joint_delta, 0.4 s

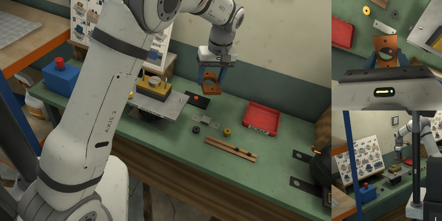R joints -48 29 91 0 61 -43, 439 420 144, -1 0 -100, -100 -1 1, 58. Torso joints 455. Base. Camera 206 -188 648, 11 68 -72, 99 -8 8

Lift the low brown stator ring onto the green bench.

R550624408500464704490 B500500500
